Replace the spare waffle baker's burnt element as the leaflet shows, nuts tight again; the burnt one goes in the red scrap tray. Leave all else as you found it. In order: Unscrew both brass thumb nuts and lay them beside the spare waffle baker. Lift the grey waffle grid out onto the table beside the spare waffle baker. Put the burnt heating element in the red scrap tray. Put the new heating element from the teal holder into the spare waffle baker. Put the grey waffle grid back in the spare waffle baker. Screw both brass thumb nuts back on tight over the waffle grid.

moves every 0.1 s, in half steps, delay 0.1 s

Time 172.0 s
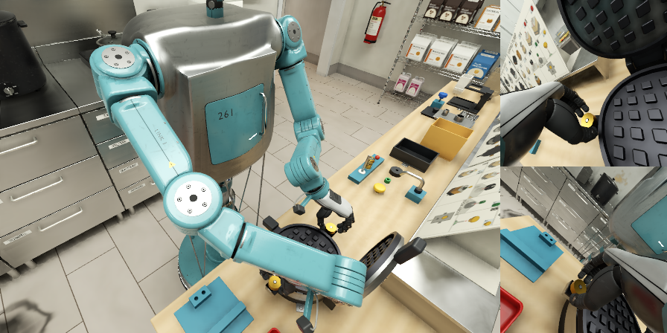C542 R523650316496600505433494574027t515526624i521567625m504568625e482584319 L567650356507600499402507517028t515475624i521432625m504432625e557617430

Rt500498500i500497500m500497500 L502500500t500502500i500502500m500503500
Rt501515497i500489498m500494499 Lt501488497i500508498m500505498
Rt504535487i499478492m501488496 Lt503468489i499521494m500511496
Rt506546476i499471486m501485493 Lt506454478i499528488m501514494
Rt505541479i499474488m501487494 Lt506455476i499528487m501513494
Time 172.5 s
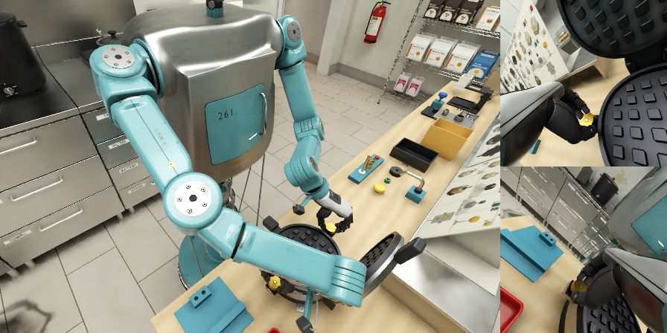C542 R523650316496600504433494574021t515529623i521564624m504565624e482584319 L567650356507600499402507517022t515473624i520436624m504436624e557617430

Rt505539481i499475489m500486494 Lt506456477m501513494
R502498504502504500500t504535484i502476490m500487495 L502498500500510500500t505458479i503527488m501512495
R502498504502512500500t501531487i504479492m501490496 L504498498500534500500t504463483i502524490m500511496
R500500502500520500500t499526490i501483494m501492497 L504498498500564500500t502468487i502520493m500508497
R500500502500530500500t498520493i498488496m501494498 L502498498498592500500t501473490i502516495m500506498e576478574
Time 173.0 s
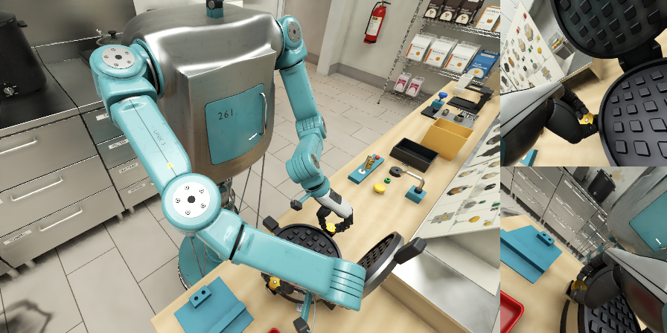C542 R523650316496600505439494579020t517529624i522563624m504565624e480584319 L567650356506600498409507540021t516472624i521436624m503437624e562617436

R502500502502536500500t498516495i499491497m501495498 L502500498498610500500t500478493i500513496m501504499
R502500502502540500500t498514496i499492498m501495499 L502500498498618500500t500483495i500510497m501502499
R502500502502540500500t499513497i499493498m500495499e468504481 L500500498500618502500t500485496i500507498m501501500e591430558
R502500502502538500500 L500500498500614502500t501486496
R504500502500536500500t500515496i500492498 L500500500498608502500t501485496
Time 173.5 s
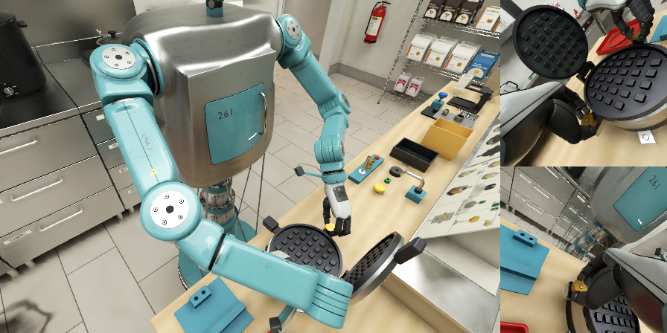C542 R522650316497600506469493595022t515528624i521564625m504565625e473586314 L567650356502600495488506599023t514474624i521436624m504436624e585602452

R504500502500532500500 L500500500498596504500t502480494i499510497m500504499
R502500502502528498500 L500500498500586504500t503474491i499515495m500506497
R502500502502528498500 L502500498500584502500t503470489i499517494m500508497
R504500502500528498500 L502500498500584502500m500507497
R504500502500528500500 L500500498498586502500t503469489i499519494m500508498
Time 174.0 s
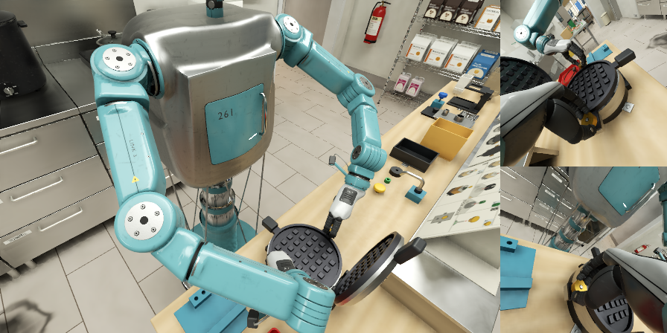C542 R522650316499600506495494600022t515528624i522563625m504566625e464588312 L567650356496600496564506577022t515473624i521436625m504437624e593589444

R504500502500532500500 L500500498498596502500t503471489
R504500502500536498500t501513496i499493498 L500500498500608502500t502473491i499517494m501506498
R502500500502538498500 L500500498500610502500t501478493i499514495m501505498
R504500500502536498500 L498500500500604500500t500483496i500511497m501503499
R504500500500526500500t501515496i499492498m500495498 L498500500500578500500t500487497i500508498m500502499
